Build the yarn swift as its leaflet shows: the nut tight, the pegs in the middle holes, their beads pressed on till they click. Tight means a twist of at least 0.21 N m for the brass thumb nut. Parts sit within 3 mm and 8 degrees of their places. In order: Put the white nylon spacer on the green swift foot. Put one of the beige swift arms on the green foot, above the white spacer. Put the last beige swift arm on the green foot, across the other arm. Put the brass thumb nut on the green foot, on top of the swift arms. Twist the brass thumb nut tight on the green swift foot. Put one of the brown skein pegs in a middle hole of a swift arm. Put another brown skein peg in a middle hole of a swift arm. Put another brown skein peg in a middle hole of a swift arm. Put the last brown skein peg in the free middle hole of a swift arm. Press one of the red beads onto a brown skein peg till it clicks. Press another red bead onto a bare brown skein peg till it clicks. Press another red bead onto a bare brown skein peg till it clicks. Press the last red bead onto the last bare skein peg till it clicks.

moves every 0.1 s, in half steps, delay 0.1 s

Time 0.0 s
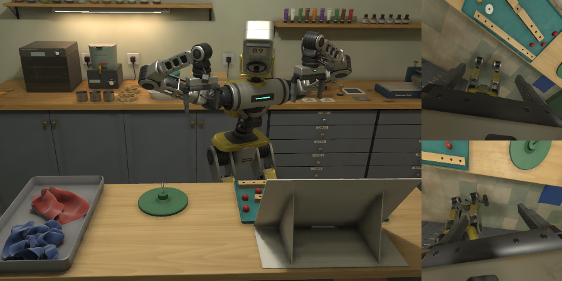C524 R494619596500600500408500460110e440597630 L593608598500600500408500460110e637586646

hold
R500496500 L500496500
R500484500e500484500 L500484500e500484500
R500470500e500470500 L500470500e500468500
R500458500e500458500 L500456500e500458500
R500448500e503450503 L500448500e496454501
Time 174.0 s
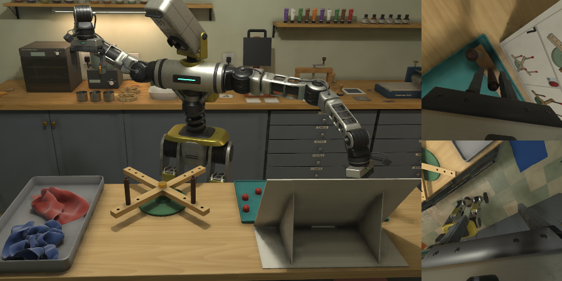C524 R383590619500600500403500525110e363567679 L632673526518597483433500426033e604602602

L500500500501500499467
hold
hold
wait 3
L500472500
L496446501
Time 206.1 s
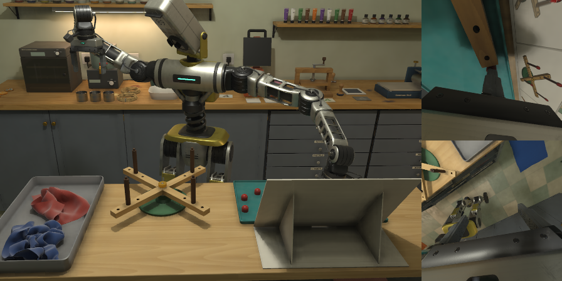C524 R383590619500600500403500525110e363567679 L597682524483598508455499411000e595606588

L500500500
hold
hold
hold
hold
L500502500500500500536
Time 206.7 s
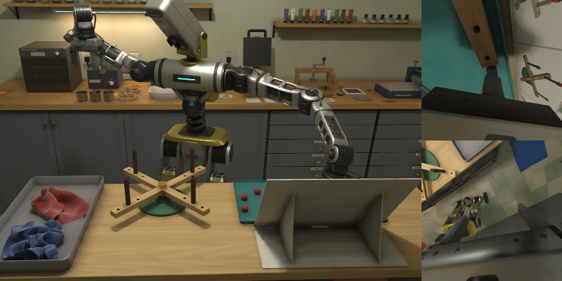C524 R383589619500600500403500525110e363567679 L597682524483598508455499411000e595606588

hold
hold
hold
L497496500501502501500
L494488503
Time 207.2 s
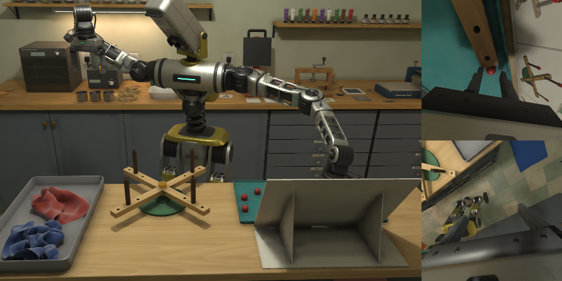C524 R383589619500600500403500525110e363567679 L597682524483598508455499411036e595606588

L491474503501496501500
L497460503501490499500
L499462501500482500500
L500480500500476500500
L499494499501474501505
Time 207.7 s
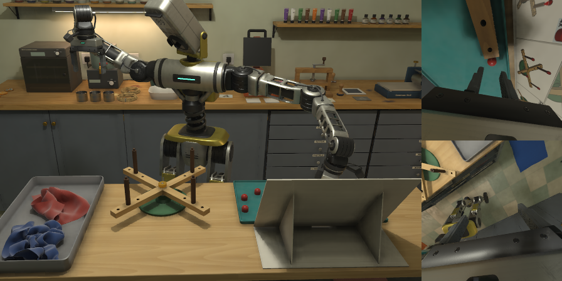C524 R383590619500600500403500525110e363567679 L596674525482598507463500407036e597604590

L499498499501478501500
L500498500500484500497
L500498500500490500500
L501500499500494500500
hold
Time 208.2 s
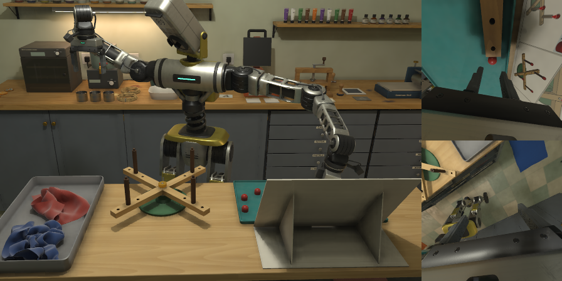C524 R383590619500600500403500525110e363567679 L596674524480598505478500402037e598603592

hold
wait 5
L500518503
L500536503
L503546503
L501544501
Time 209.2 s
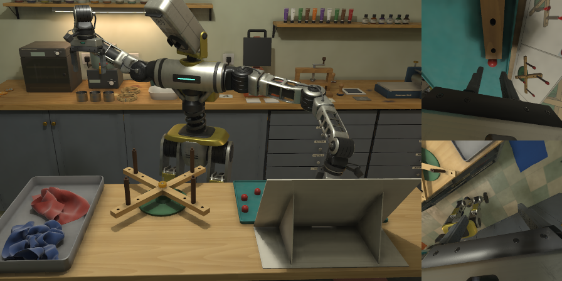C524 R383590619500600500403500525110e363567679 L596677525480598505478500402037e598604591

L501538501
L500530500
L500516500
hold
hold
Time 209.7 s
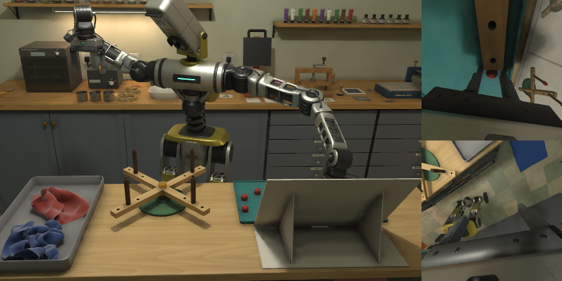C524 R383590618500600500403500525110e363567679 L596686525480598505479500402037e596607589

hold
L500500500500500500462
hold
hold
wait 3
L499472499
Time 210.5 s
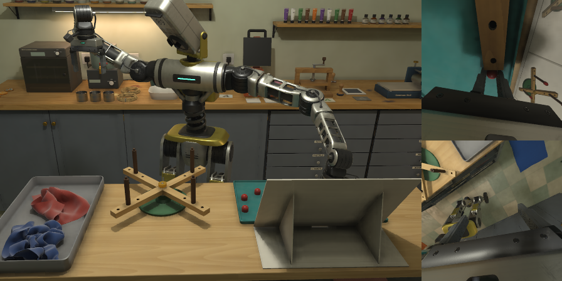C524 R383590619500600500403500525110e363567679 L596686525480598505479500402022e596607589

L493444498500498500500
L475424499500494500500
L453418497500490500500
L439414497500488500500
L431416497500486500500
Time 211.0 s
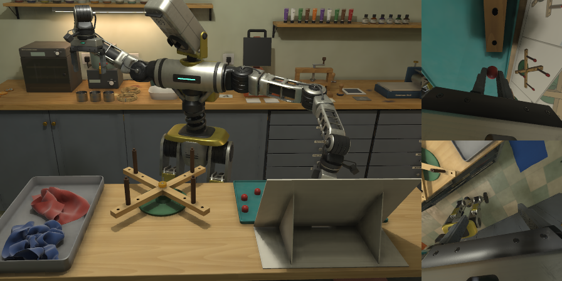C524 R383590619500600500403500525110e363567679 L591672524480598503482500402022e599603593

L424420498501486501500
L419424497501484501500
L414432494500484500500
L410438495500482500500
Re501500501 L404446495501480501500e482486473
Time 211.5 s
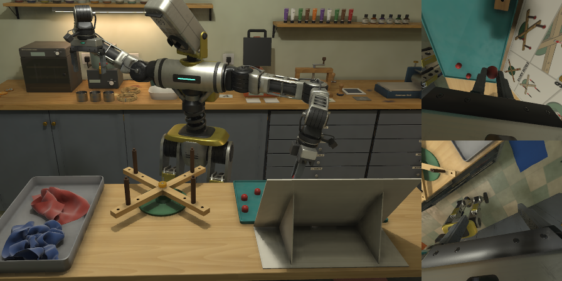C524 R383590619500600500403500525110e363567679 L570651523480598500496499400022e599599593

L401452495501480501500
L397462493500480500500
L394470493500480500500
L393478494501478501500
L390484494501478501500
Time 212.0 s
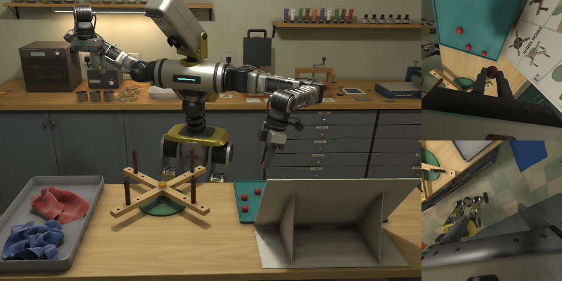C524 R383590619500600500403500525110e363567679 L544639522481598497515500401022e593596584

L390490494499478501500
L390494494499478501500e447490453
L390498494500478500500e436486450
L388502493500478500500
L390504494500478500500
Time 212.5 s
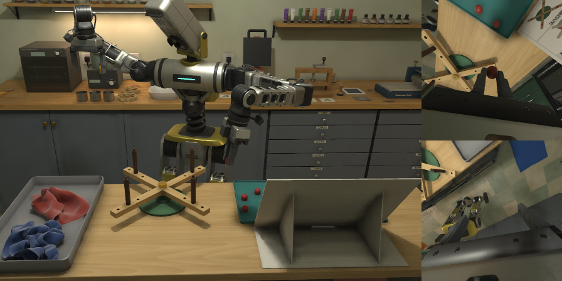C524 R383590619500600500403500525110e363567679 L514636521482598493534500406022e579594571

L390506494499478501500
L391508493499478501500
L391510493500478500500
L390512494500478500500
L390512494499478501500
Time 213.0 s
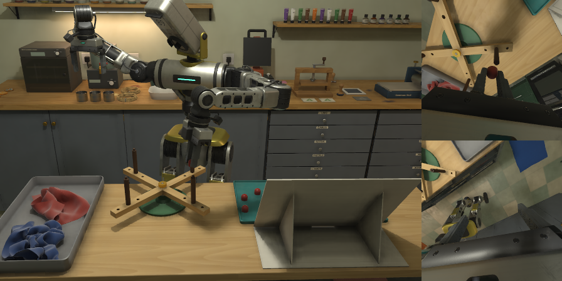C524 R383590619500600500403500525110e363567679 L485638519483598490553500415022e556593560

L390512494499478501500
L393512494500478500500
L395510495500478500500
L401506495499480501500
L415504495497484500500
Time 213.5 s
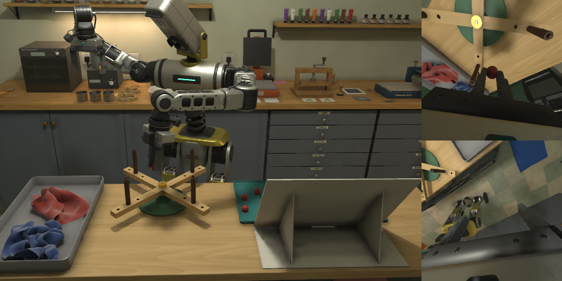C524 R383590618500600500403500525110e363567679 L456641518486598487569500428022e528593557

L432504495497486500500
L453502497499490501500
L470500498499494501500
L487500498
hold
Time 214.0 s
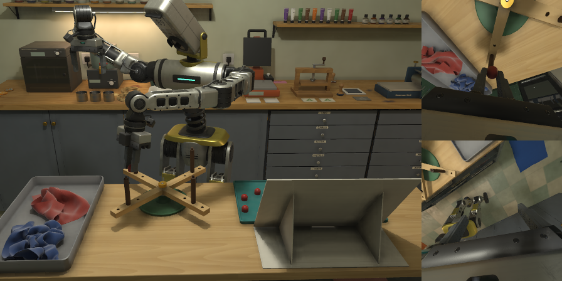C524 R383590619500600500403500525110e363567679 L439642517487598484577500436022e508593562

hold
hold
hold
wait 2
L493502490
L488504481
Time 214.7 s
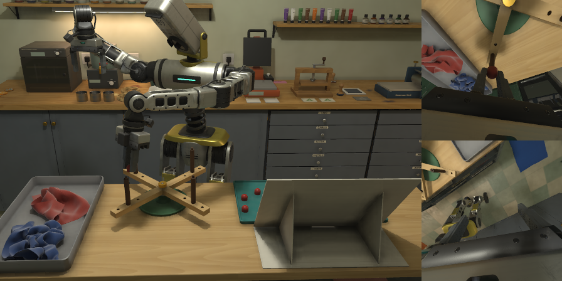C524 R383590619500600500403500525110e363567679 L439642517487598484577500436022e509593562

L485506481
L488506484500500500500
L492506488
L497506494
L499508499
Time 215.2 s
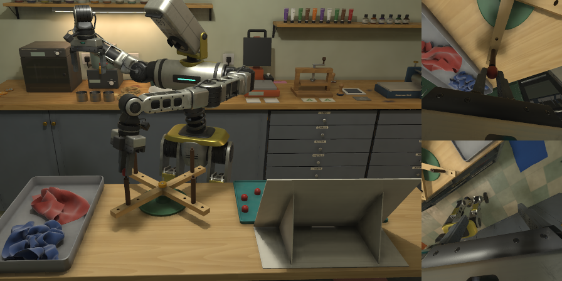C524 R383590619500600500403500525110e363567679 L436644513487598485577500436022e500594565

L500510500
L500510500
L501508499
L501506499
hold
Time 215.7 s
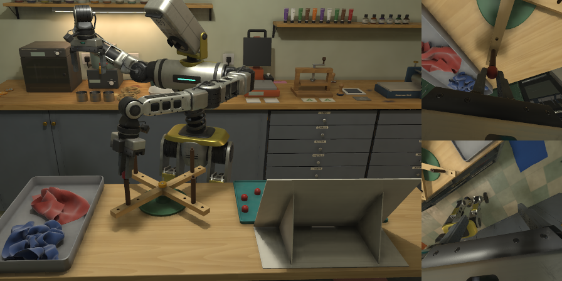C524 R383590619500600500403500525110e363567679 L436646513487598485577500436022e500595565

hold
hold
L500504500
L500508500
L500510500
L500510500
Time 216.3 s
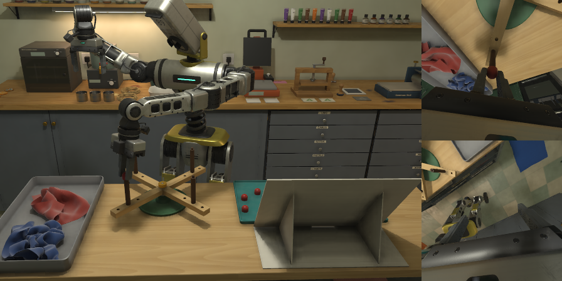C524 R383590619500600500403500525110e363567679 L436647512487598485577500436022e500596565

L500512500
L500512500
hold
hold
L499502499500500500500
hold
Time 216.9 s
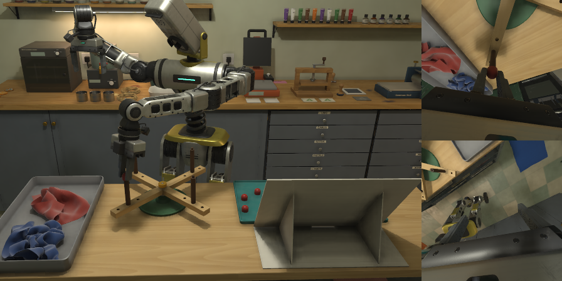C524 R383590619500600500403500525110e363567679 L436647513487598484577500436022e500596565

hold
L500502500
L500500500
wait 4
L500500500500500500514
hold
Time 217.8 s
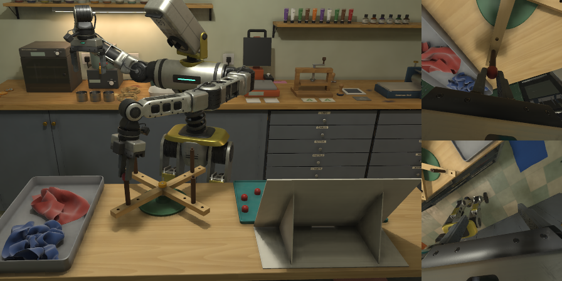C524 R383590619500600500403500525110e363567679 L436647512487598484577500436022e500596565

hold
hold
L500490500
L501470501501500499500
L516456502501504499500
L539456507500510500500
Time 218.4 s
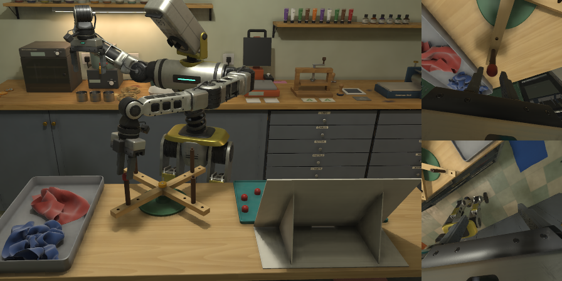C524 R383590618500600500403500525110e363567679 L436645512487598485577500436036e500594565

L569466512500516500500
L592476515500522500500
L603482518500526500504
L604482520501526501500
L604484520503526500500
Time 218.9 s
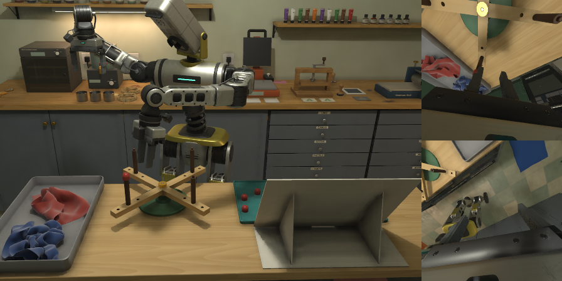C524 R383590618500600500403500525110e363567679 L455636516485598486566499425036e526591557

L606486518501526499500
L607490520501526499504
L607494520501526499497
L607504520501528499500
L607512520503528500500
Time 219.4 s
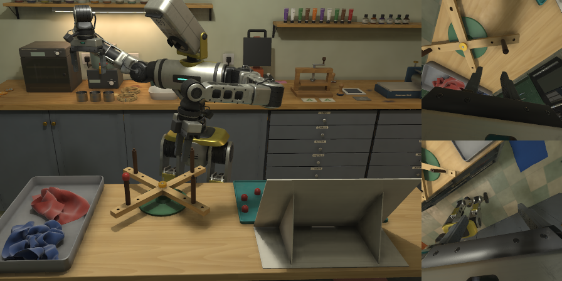C524 R383590619500600500403500525110e363567679 L483633520482598490546499411039e555591559

L603522518503526500500
L597534518500524500500
L590550516500522500500
L584564516501520499500
L576574513501518499500
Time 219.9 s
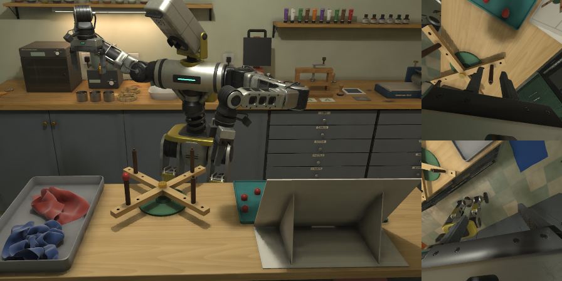C524 R383590619500600500403500525110e363567679 L509640525480598495525500403037e578597570

L568582510500516500500
L559586510500514500500
L551586510500512500500
L542578507500510500500
L534566507500508500500
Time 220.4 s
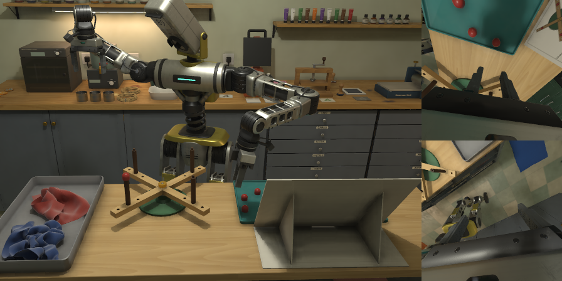C524 R383590619500600500403500525110e363567679 L526662528480598498510500401037e589604580

L527548505500506500500
L518532502500504500500
L510518502
hold
hold
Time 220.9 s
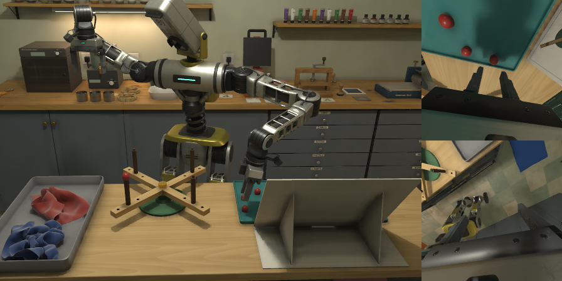C524 R383590619500600500403500525110e363567680 L533673529480598499505500400037e591607583

hold
hold
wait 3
L500520497e494500494
L500538494e492504491
L499546496
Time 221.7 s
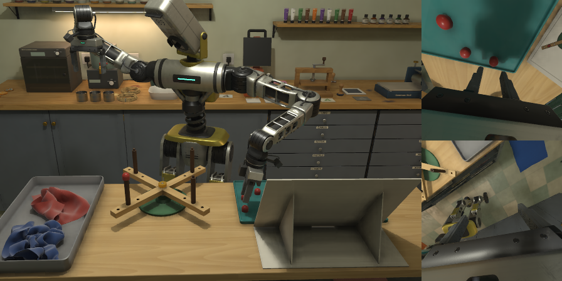C524 R383589619500600500403500525110e363567679 L533676529480598499505500400037e591607583

L500544497
L500536500
L500530500
L500516500499502499500
hold
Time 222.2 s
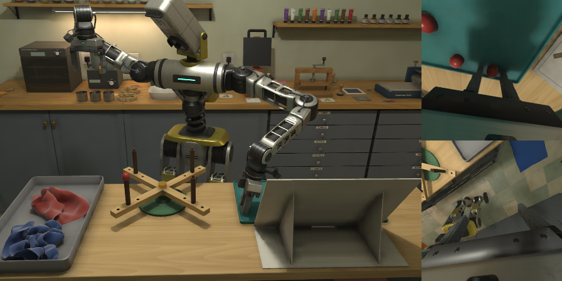C524 R383590618500600500403500525110e363567680 L533686529480598499505500400037e589610581

L500500500500500500500
hold
L500500500500500500462
hold
hold
hold
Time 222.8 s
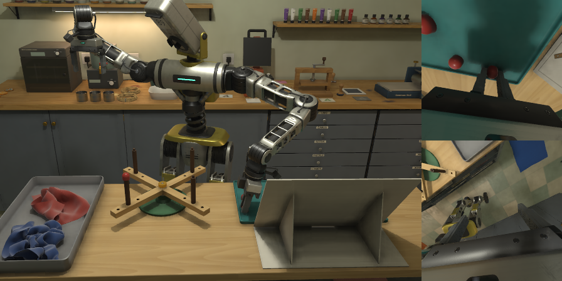C524 R383590619500600500403500525110e363567679 L533686529480598499504500400022e589610581

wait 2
L500474500
L499446499
L492424491
L482414484
L471408478
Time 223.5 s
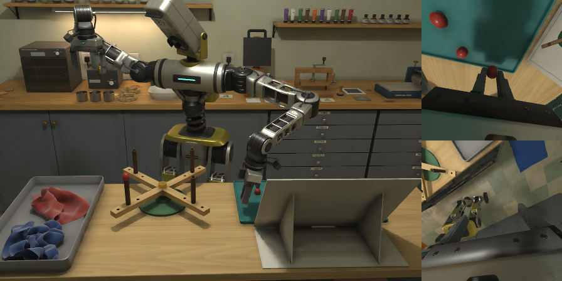C524 R383590619500600500403500525110e363567679 L532674527480598499505499400022e590607581

L464406474
L454412469
L443424466
L427440467e442474450
L414454471
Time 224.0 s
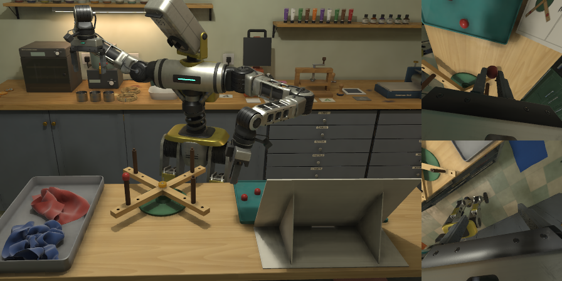C524 R383590619500600500403500525110e363567679 L519651520480598499504500400022e582602573

L410468481
L412478492
L428482500
L443482504
L460486505
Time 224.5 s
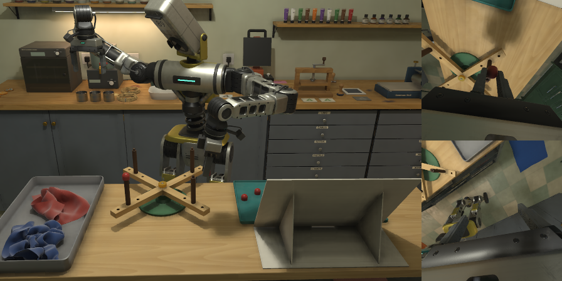C524 R383590618500600500403500525110e363567680 L498644517480598499504500400022e565598563

L474490505
L487496501
hold
L500500500
hold
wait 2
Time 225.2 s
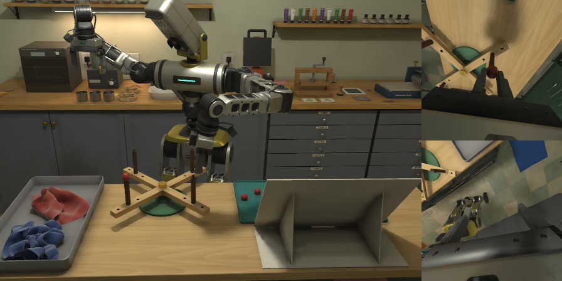C524 R383590619500600500403500525110e363567680 L493642518480598499504500400022e561597561

hold
L489504500
L476506498
L476508498
L482508498
L492510500
L497512500
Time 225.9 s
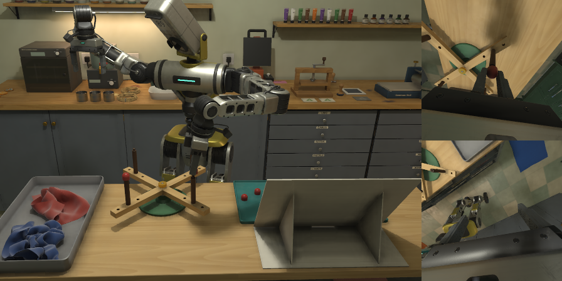C524 R383590619500600500403500525110e363567680 L489644517480598499504500400022e558597560

L500512500
L500510500
L500506500
hold
hold
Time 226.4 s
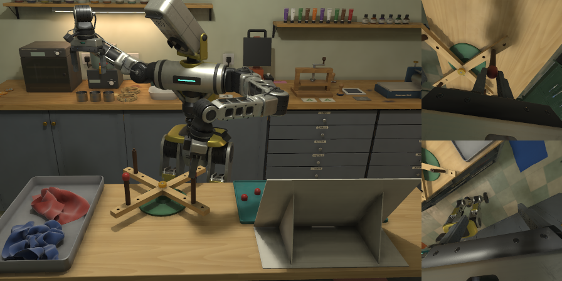C524 R383590619500600500403500525110e363567680 L488646517480598499504500400022e558598560

L500504500
L500508500
L500510500
L500510500
L500510500
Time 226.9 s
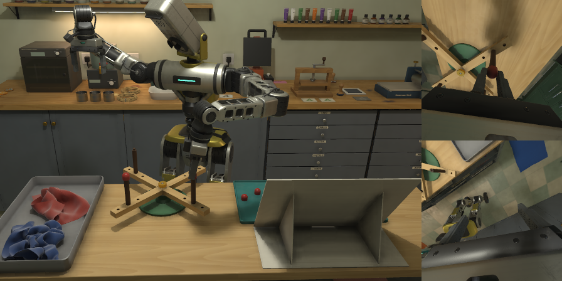C524 R383590619500600500403500525110e363567680 L488648517480598499504500400022e558599560

L500510500
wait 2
L500500500
hold
L499502499
hold
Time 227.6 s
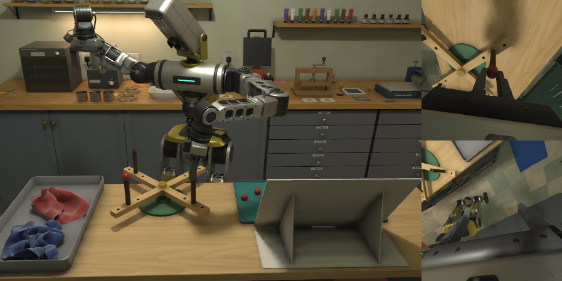C524 R383590618500600500403500525110e363568680 L488648517480598499504500400022e558599560

L500502500500500500514
hold
hold
hold
L500490500
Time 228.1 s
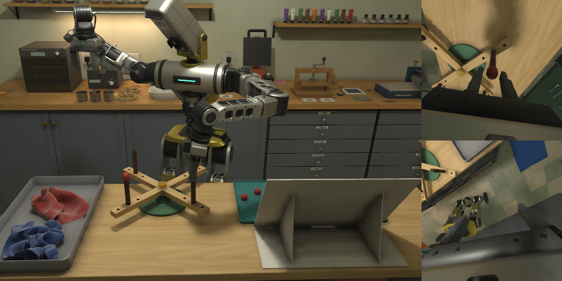C524 R383590619500600500403500525110e363567680 L488648517480598499504500400036e557599560

L500470500
L510458502
L531468506
L559486513
L583504521
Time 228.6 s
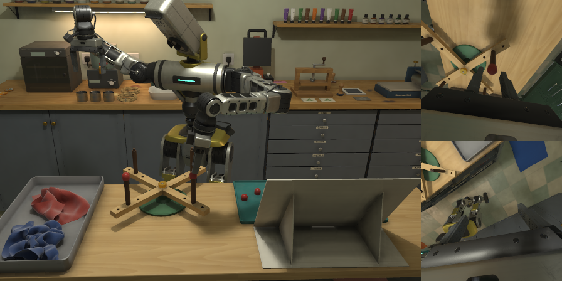C524 R383590619500600500403500525110e363567680 L493641518480598499504500400036e560597561

L595514531500500500504
L597520541
L592524550
L583534559503500500497
L573544560
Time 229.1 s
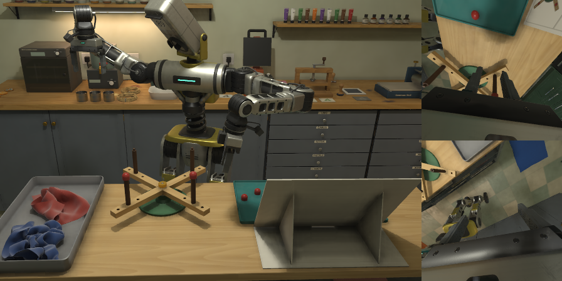C524 R383590619500600500403500525110e363568680 L517646528480598498505499400040e582599573

L561560561
L548572556
L537578550
L529574542
L522564532
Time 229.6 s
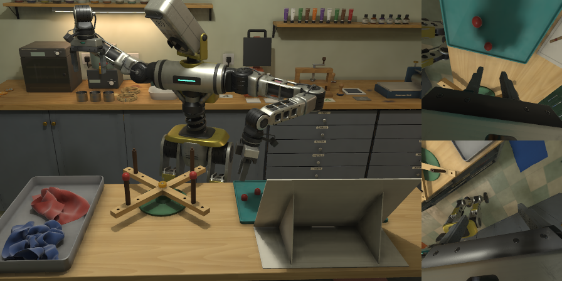C524 R383590619500600500403500525110e363568680 L531663543480598499505500400037e596603588

L514550523
L509536516
L507522510
hold
hold
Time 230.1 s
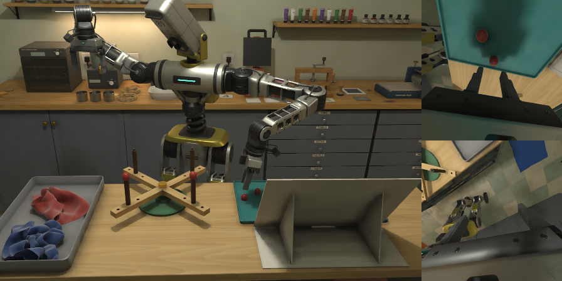C524 R383590619500600500403500525110e363567680 L534674548480598499505500400037e599605593

hold
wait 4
L497520497
L497538494
L499546496
L500544497e493506490
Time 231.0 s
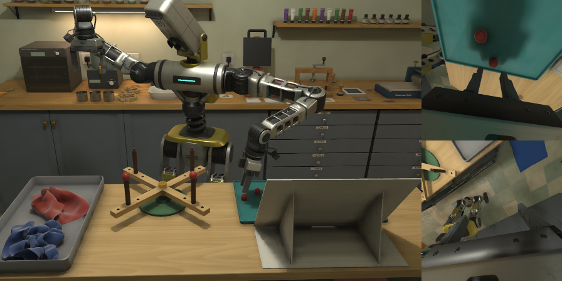C524 R383590619500600500403500525110e363567680 L534677547480598500505501400037e598606592

L500538500e495502491
L500528500
L500516500
L500506500
hold
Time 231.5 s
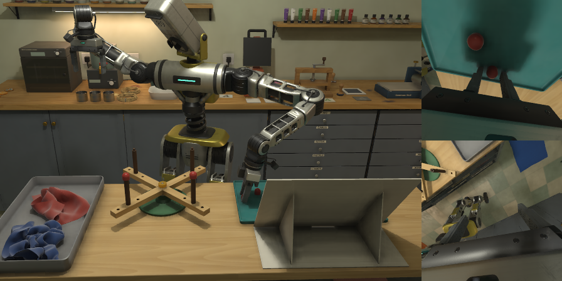C524 R383590619500600500403500525110e363567680 L533686547480598500505500400037e597608590

L500500500499500499462
hold
L499498501500500500500
hold
L500500500
